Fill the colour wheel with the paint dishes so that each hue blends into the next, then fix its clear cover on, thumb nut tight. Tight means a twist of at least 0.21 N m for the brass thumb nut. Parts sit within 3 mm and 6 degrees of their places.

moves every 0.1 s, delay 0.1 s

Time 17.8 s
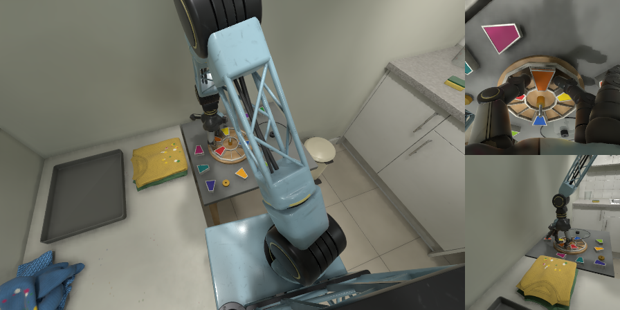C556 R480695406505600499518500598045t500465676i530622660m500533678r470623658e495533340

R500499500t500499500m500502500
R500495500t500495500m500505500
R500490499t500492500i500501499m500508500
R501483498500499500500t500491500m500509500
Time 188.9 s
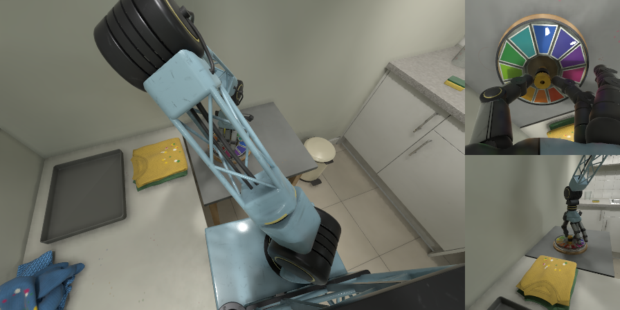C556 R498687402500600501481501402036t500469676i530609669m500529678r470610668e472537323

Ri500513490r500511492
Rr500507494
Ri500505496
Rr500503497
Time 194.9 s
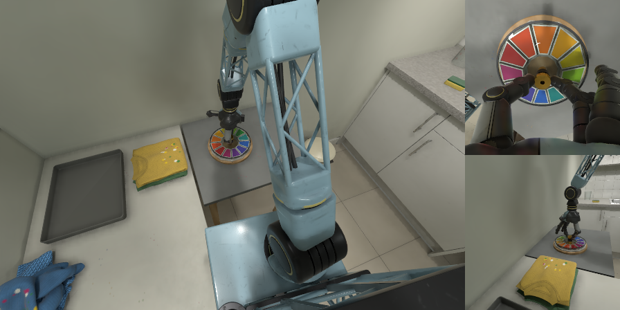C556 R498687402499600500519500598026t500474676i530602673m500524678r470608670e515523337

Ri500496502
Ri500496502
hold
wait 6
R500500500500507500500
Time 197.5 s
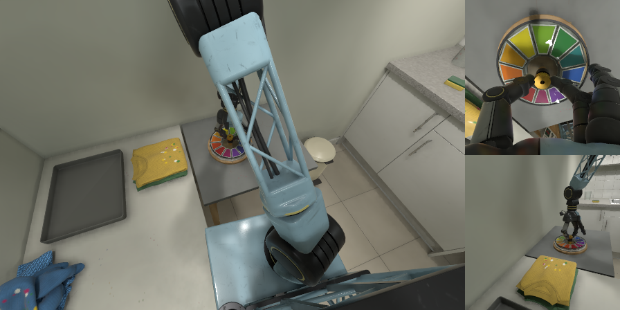C556 R498687402499600500595501468026t500474676i530595677m500523678r470608670e492527330

R500500499500533500500
R500500500500533500500
R500500500500533500500
R500500500500534500500
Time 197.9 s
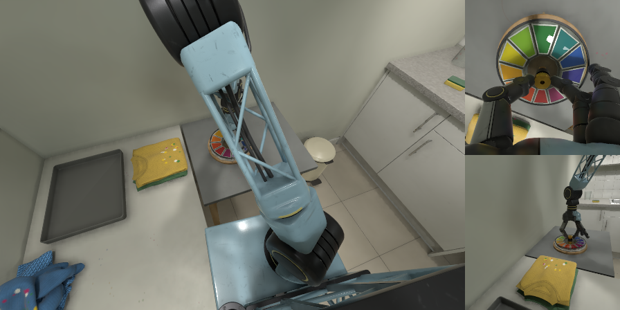C556 R498687402499600500567501426026t500474676i530595677m500523678r470608670e485530327

R500500500500535500500
R500500500500536500500
R500500500500535500500
R500500500500535500500
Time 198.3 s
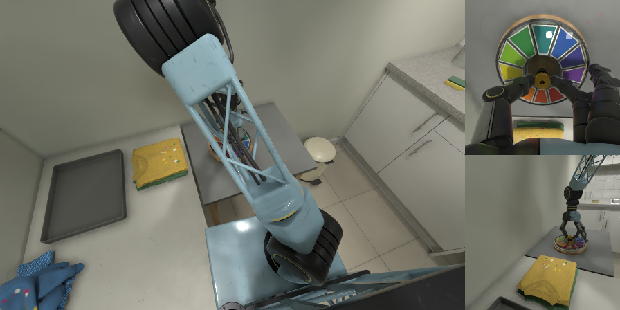C556 R498687402499600501519501402026t500474676i530595677m500523678r470608670e477534325

R500500500500533500500
R500500500500520500500
hold
hold
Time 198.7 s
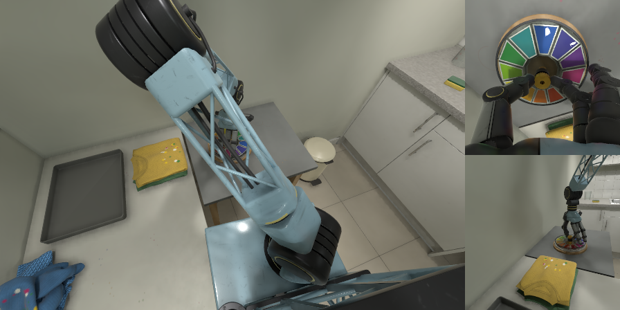C556 R498687402500600501481501402026t500474676i530595677m500523678r470608670e473536324

R500500500500500500500t500505499m500493498
Rt500502500m500498500
Rt500499500m500501500
hold
Rt500499500m500501500
Rt500499500
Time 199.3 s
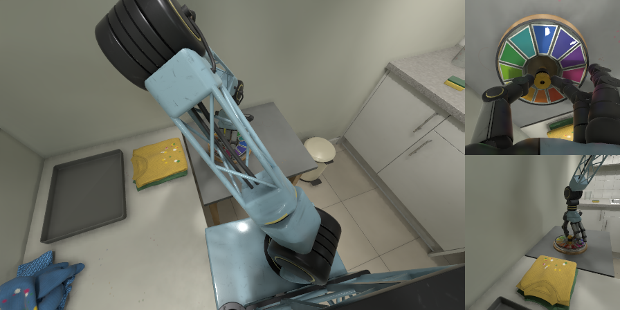C556 R498687402499600501481501402031t500471676i530595677m500526678r470608670e473536324

Rt500497500m500503500
Rt500496500m500504500
Ri500504498r500502499
Rt500499500i500516491r500508494
Ri500519489r500507495
Ri500519488r500513490
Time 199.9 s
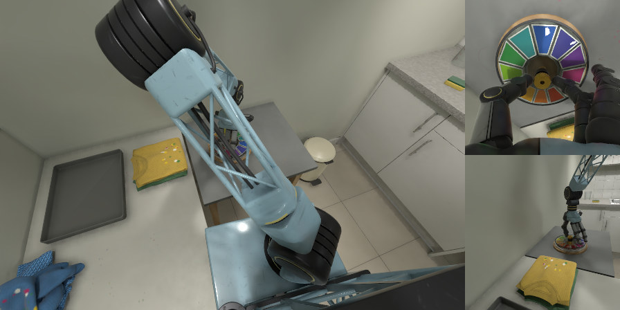C556 R498687402499600501481501402037t500469676i530607670m500529678r470612668e473536324

Ri500514490
Ri500511492r500509492
Ri500507494
Rr500504496
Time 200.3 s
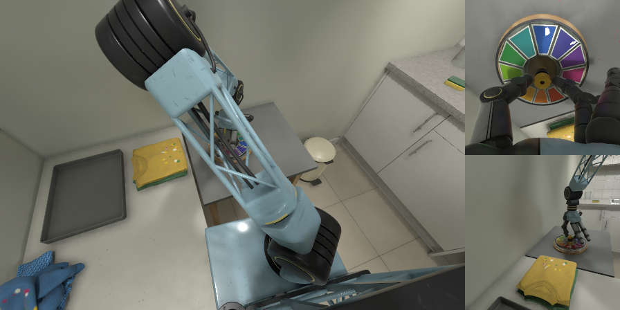C556 R498687402499600501481501402037t500469676i530622659m500529678r470621661e473536324

Ri500502498r500505496
hold
hold
Rr500501499
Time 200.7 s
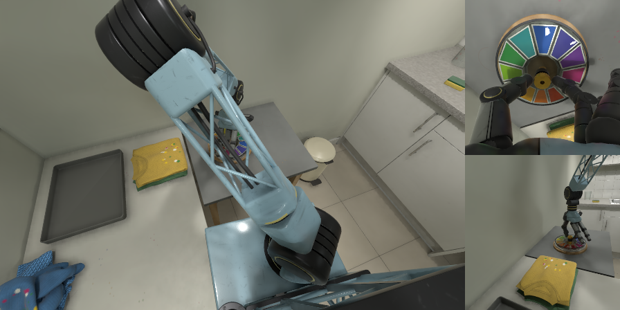C556 R498687402499600501481501402037t500469676i530624657m500529678r470625657e473536324

hold
hold
R500500500500493500500
R500500500500481500500
R501499500500472500500
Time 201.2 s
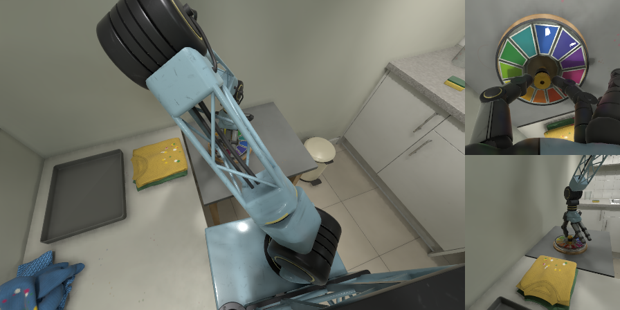C556 R498687402499600501494501400037t500469676i530624657m500529678r470625657e475535324

R501499500500470500500
R500500500500470500500
R500500500500470500500
R500500500500470500500
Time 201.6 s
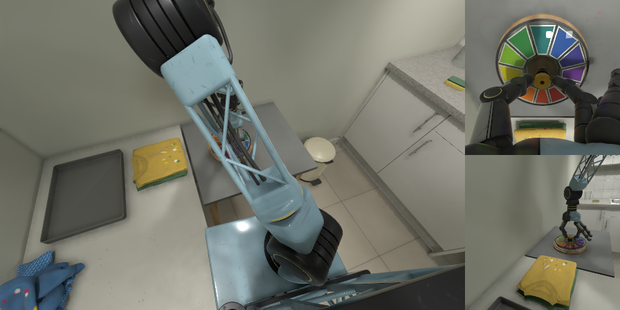C556 R498687402499600500540501408037t500469676i530624657m500529678r470625657e481532326

R500500500500470500500
R499499500500470500500
R500499500501470500500
R501500500501470500500
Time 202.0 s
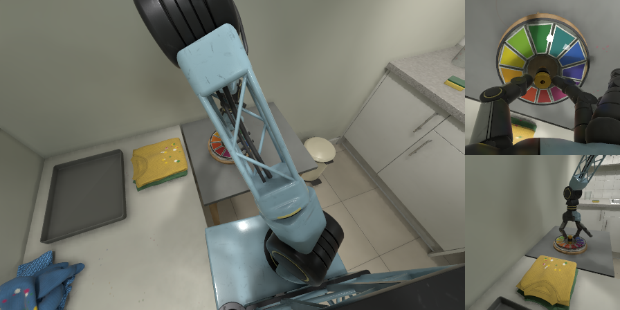C556 R498687402499600501577501436037t500469676i530624657m500529678r470625657e488529328

R500500500500470500500
R500500500500470500500
R500500499500471500500
R501499499500471500500
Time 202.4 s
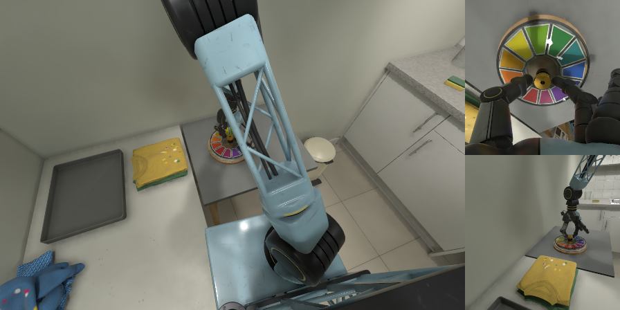C556 R498687402499600501597501477037t500469676i530624657m500529678r470625657e494526330

R500499500500470500500
R500500500500470500500
R500500500500470500500
R500500500500470500500
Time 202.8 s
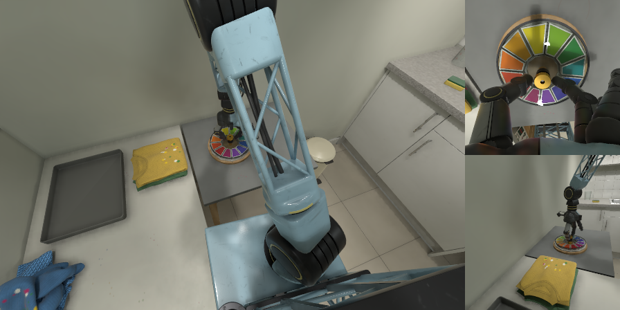C556 R498687402500600500597500524037t500469676i530624657m500529678r470625657e500525332

R500500500500470500500
R501500500500471500500
R501499500500471500500
R500499500500470500500
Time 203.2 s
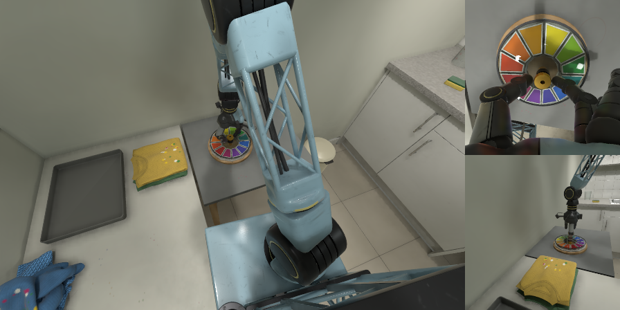C556 R498687402500600500576500564037t500469676i530624657m500529678r470625657e506524334

R500500500500470500500
R500500500500470500500
R500500500500470500500
R500500500500470500500
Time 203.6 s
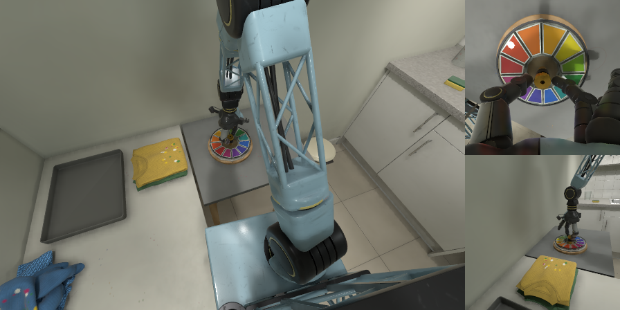C556 R498687402500600500539500592037t500469676i530624657m500529678r470625657e512523336

R500500500500477500500
hold
hold
R500500500500500500500
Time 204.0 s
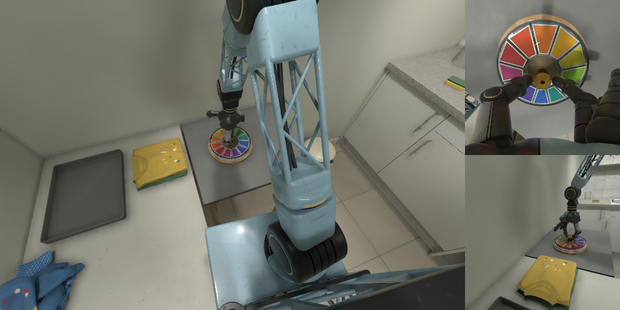C556 R498687402500600500519500598037t500469676i530624657m500529678r470625657e514523337

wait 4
Rt500504500m500496500
Rt500506500m500494500
hold
Rt500506500m500494500
Rt500502499m500497499
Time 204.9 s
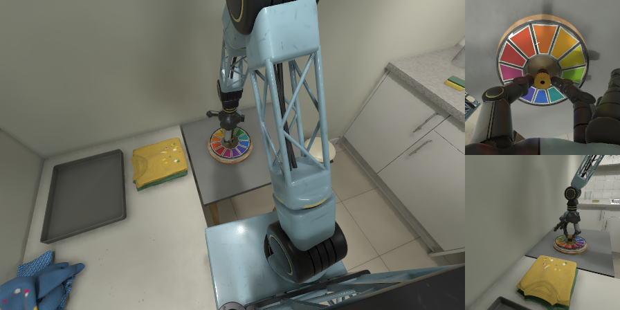C556 R498687402500600500519500598028t500474677i530624657m500525679r470625657e514523337

Rt500504498i500497503m500493497r500497503
Rt500506497i500493506m500490496r500493506
Rt500506498r500493506
Ri500492506m500490497r500492506
R500499500i500492506r500492506
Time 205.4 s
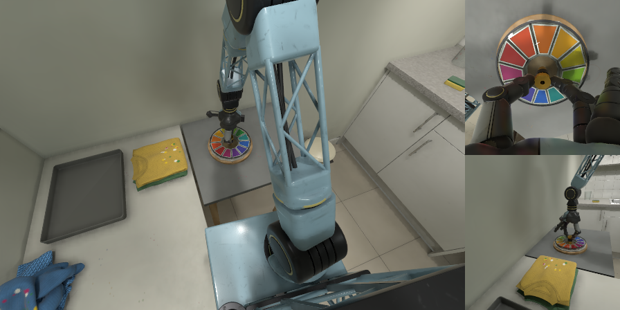C556 R498687402500600500519500598026t500474676i530618662m500524678r470619662e514523337

Ri500492506r500492506
Ri500492505r500492505
Ri500492505r500492505
Ri500492505r500493505
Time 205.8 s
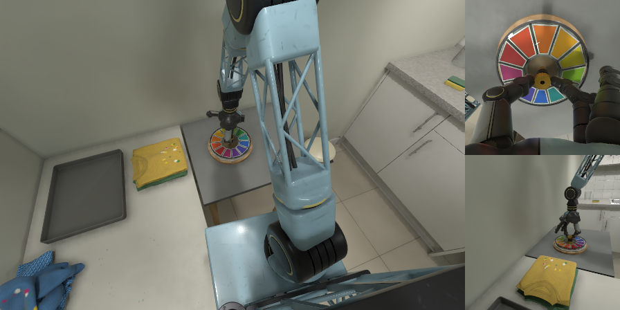C556 R498687402500600500519500598026t500474676i530608669m500524678r470608669e514523337

Ri500492505r500492504
Ri500493504r500496502
Ri500496502r500500499
Rr500497501
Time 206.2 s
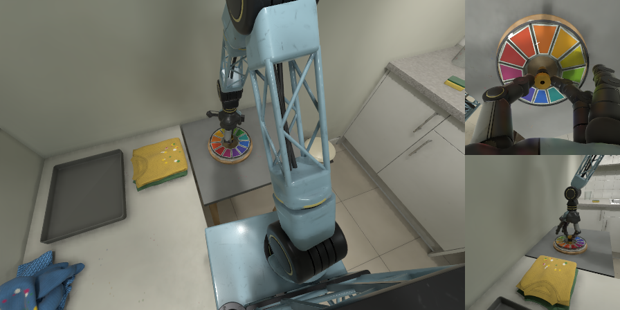C556 R498687402500600500519500598026t500474676i530599675m500524678r470601673e514523337

hold
Ri500498500r500494503
hold
Ri500498501r500497501
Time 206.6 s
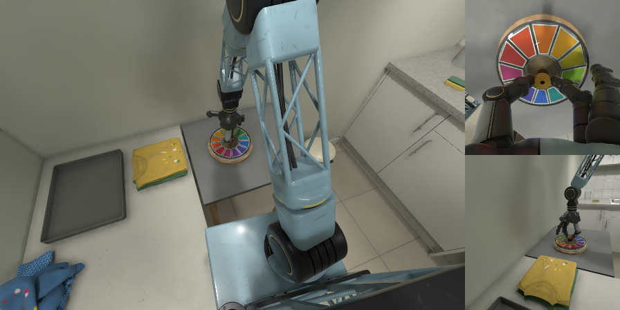C556 R498687402500600500519500598026t500474676i530596675m500524678r470596676e514523337

Ri500498501
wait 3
R500499500500507501500
R500499500500519501500
R500499500499528500500
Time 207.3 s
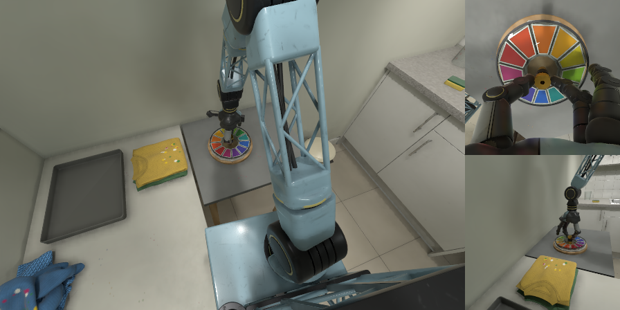C556 R498687402499600500527500596026t500474676i530595676m500524678r470595676e513523337

R500499500499530500500
R500500500500530500500
R500499499500530500500
R500499499500530500500
